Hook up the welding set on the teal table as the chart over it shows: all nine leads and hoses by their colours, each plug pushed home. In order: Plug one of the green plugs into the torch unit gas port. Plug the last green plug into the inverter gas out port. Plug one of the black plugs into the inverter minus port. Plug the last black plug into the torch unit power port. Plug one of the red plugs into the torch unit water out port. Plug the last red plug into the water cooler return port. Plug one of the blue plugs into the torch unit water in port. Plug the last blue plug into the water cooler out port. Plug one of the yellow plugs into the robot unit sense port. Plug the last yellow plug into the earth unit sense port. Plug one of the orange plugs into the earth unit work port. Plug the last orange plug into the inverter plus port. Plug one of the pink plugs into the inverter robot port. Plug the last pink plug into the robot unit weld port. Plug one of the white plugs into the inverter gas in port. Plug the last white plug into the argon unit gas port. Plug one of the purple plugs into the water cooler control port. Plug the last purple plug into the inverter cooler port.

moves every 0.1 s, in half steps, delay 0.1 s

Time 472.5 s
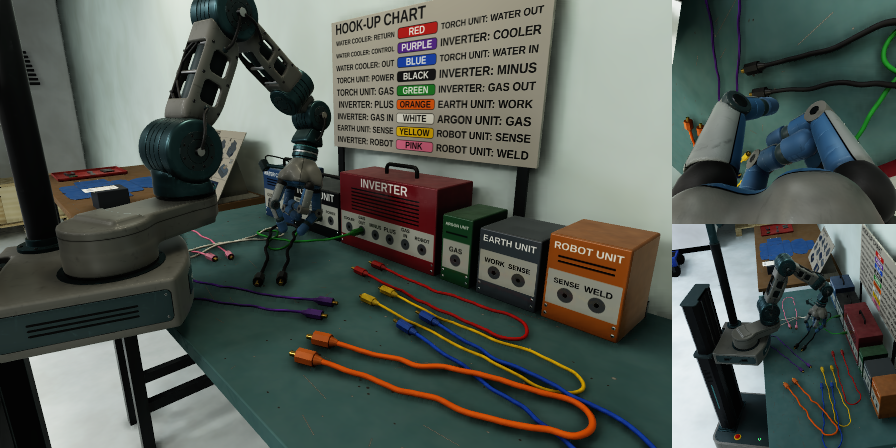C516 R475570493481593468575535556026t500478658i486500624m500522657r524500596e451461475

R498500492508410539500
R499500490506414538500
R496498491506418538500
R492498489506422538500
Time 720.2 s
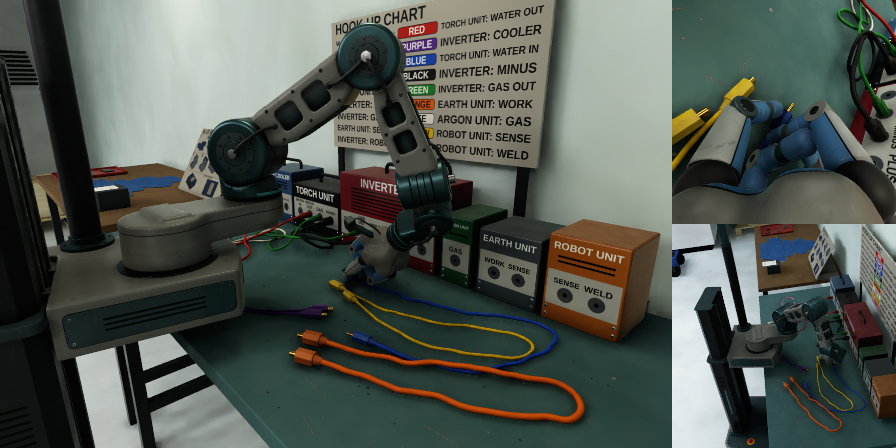C516 R510592473449567554573500569012t500485658i487500627m500516656r523500597e517485433

hold
hold
hold
Re512496493
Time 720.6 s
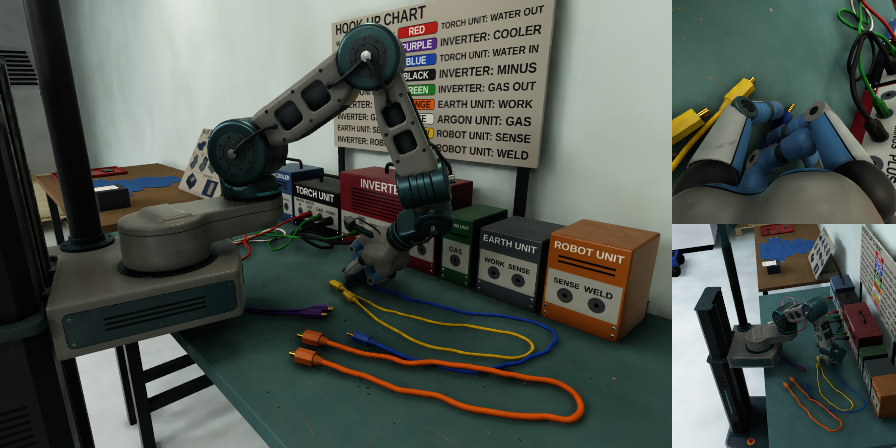C516 R510592473449567554573500569011t500486658i486500627m500517657r523500597e517485433

Re523492487
Re528492483
Re524496485
Re523496484
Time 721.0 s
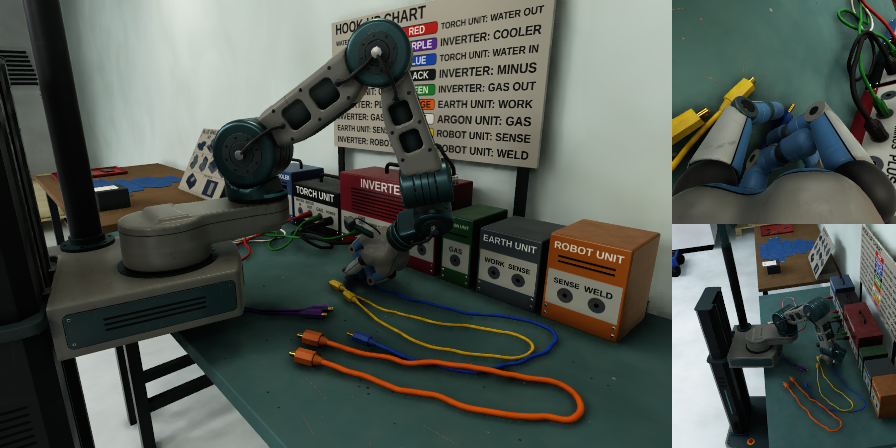C516 R510592473449567554572500569011t500486658i486500627m500517657r523500597e520483431

Re523498484
Re520498485
Re517500485
Re515502486
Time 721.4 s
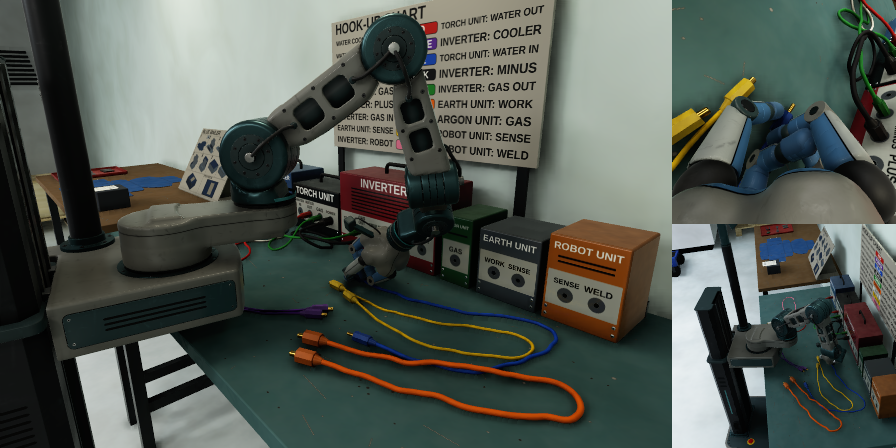C516 R510592473449567554572500569011t500486658i486500627m500517657r523500597e525483429

Re513502485
hold
Re509504487
hold
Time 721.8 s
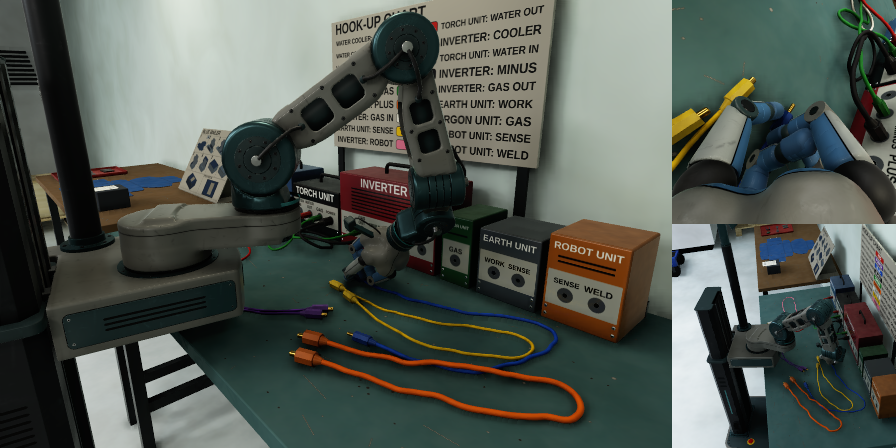C516 R510592473449567554573500569011t500487658i486500627m500517657r523500597e528483425

Re502508482
hold
Re497510483
Rt500499500e496510485
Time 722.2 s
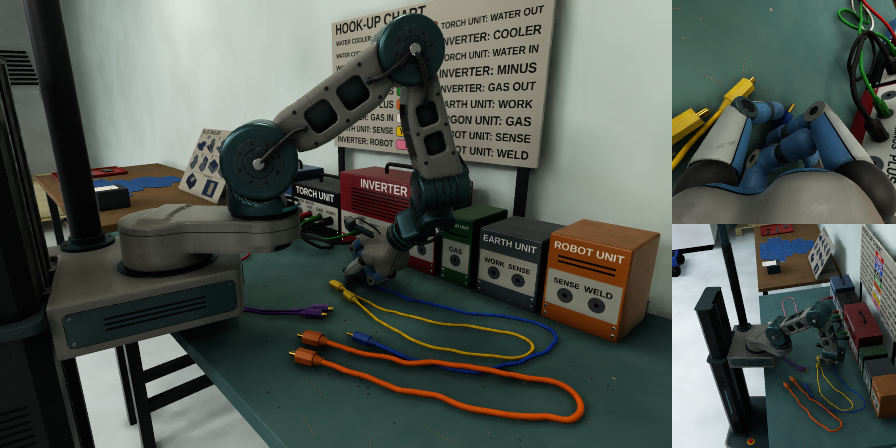C516 R510592473449567554572500569011t500487658i486500627m500517657r523500596e528484423

Re491512482
Re490510483
R498494499t500503499m500490495e485504483
R494480498t500506497i498500499
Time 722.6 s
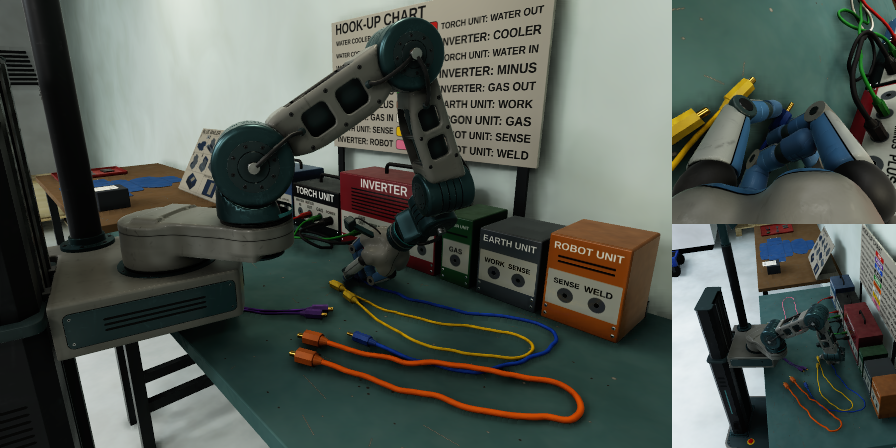C516 R510592473449567554572500569013t500483659i486500627m500515656r523500596e526486420

R486462495500502500500t500510496m500492496
R477450494498506499500
R467440492497510498500
R455434491495516497500t500504499
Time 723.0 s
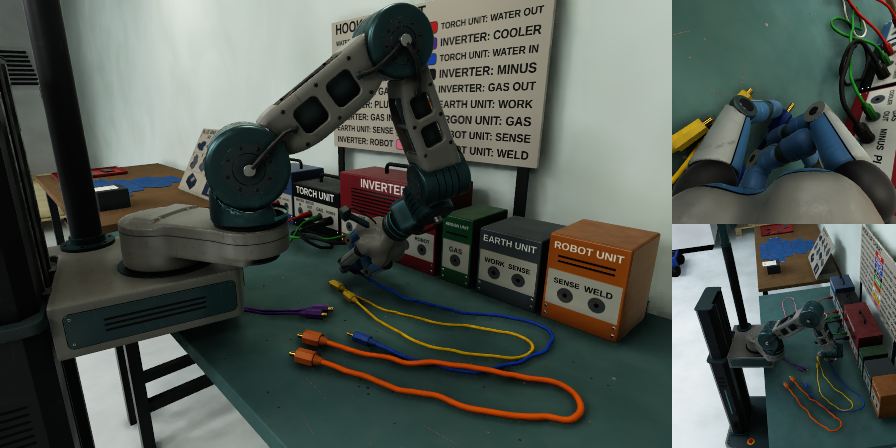C516 R507584472451568555575500567012t500485658i486500628m500515656r523500597e517476417

R441430494495518497500t500505498
R431428499495518497500t500506496e390432467
R427430504495520497500t500508495e379440462
R422434508495520497500t500510494e373448460
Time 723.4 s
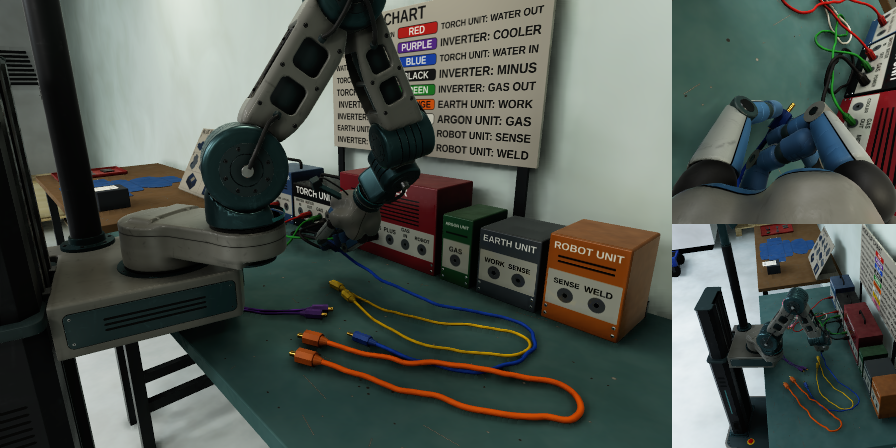C516 R497571472460571558582500558012t500484658i486500628m500515656r523500597e502464412

R422442520494520498500t500511494e376460455
R421448531494520498500e384474451
R424454541494520498500
R435466553496516499500
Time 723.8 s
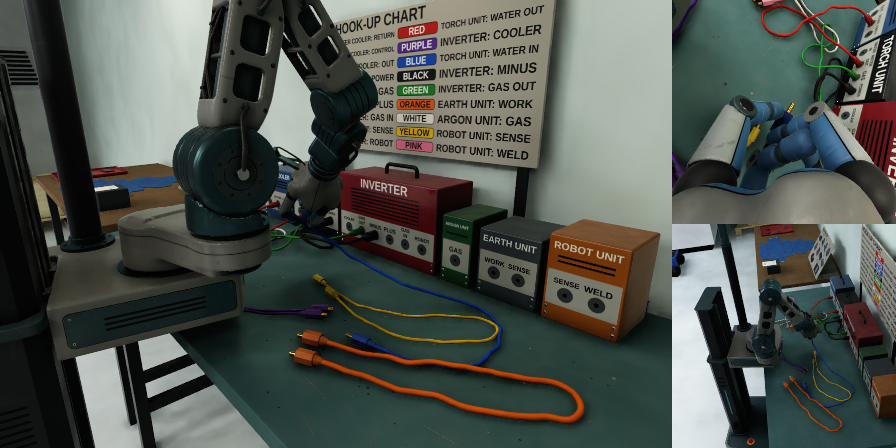C516 R481559475471575559589500545012t500487656i486500628m500517657r523500597e476456403

R448478566497514501500
R457488575500514500500
R460494581500520500500
R462500585500530500500
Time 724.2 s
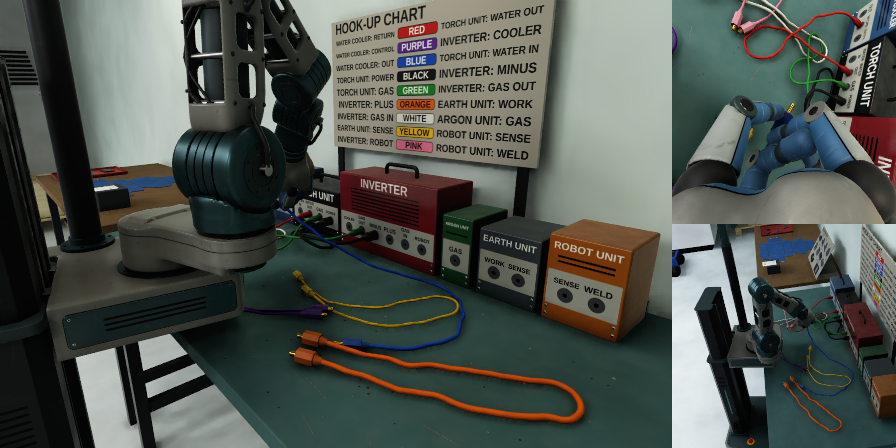C516 R469554488478577560594500534012t500487656i486500628m500518657r523500597e468454401

R463506591502540501500e503502560
R463510598503544499500e492506584
R464514604504546498500e476514604
R466520607504548498500e461522618
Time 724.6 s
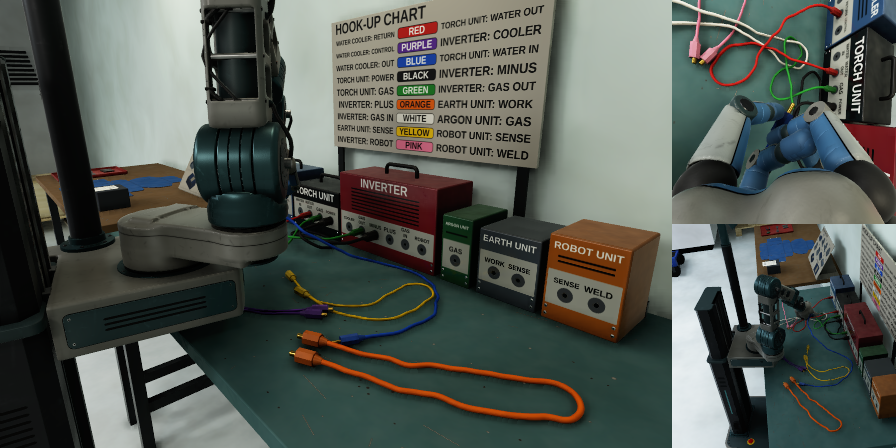C516 R461555510496576564600501506012t500487656i486500628m500518657r523500597e468456419

R470526605504550498500e452528632
R474530606504550498500e445532642
R482534609504548498500e437540643
R488540608504548498500
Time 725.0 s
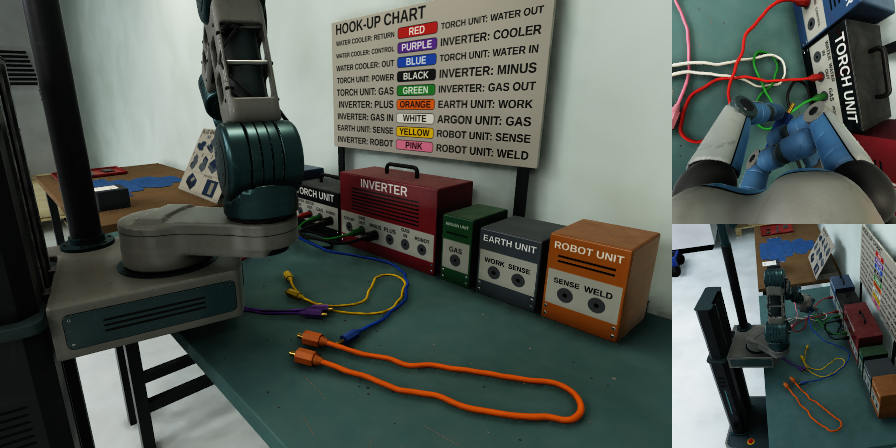C516 R456560529515575564597500476012t500488656i486500628m500518657r523500597e461460440

R496544603502548497500
R505550600502548497500
R515554592502546497500
R521554579502542497500
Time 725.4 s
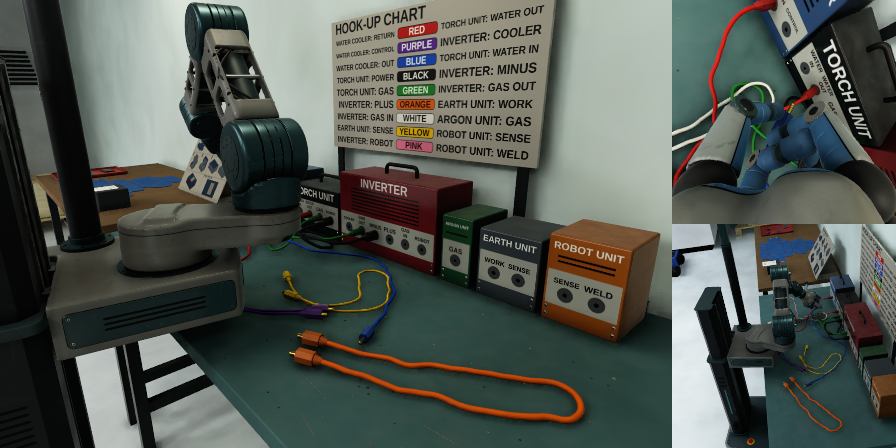C516 R455568550537574556584500445012t500488656i486500628m500518658r523500597e447472466

R527548564501536498500
R530542552501530498500
R530536537501522498500
R524528526501514498500
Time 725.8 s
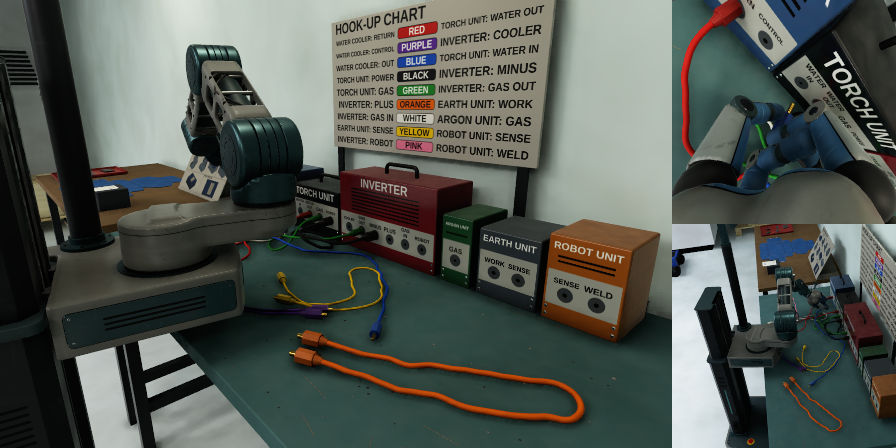C516 R460578565552573544565500424012t500488656i486500628m500518658r523500597e440488488

R519518515
R510510507
R504504501
hold
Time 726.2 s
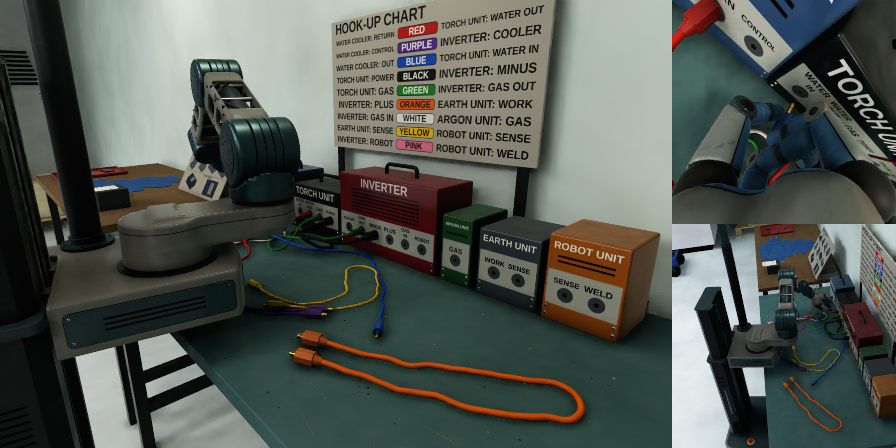C516 R463582568554573542562500421012t500488656i486500628m500518658r523500597e440491491

hold
hold
hold
R502500501500502500500
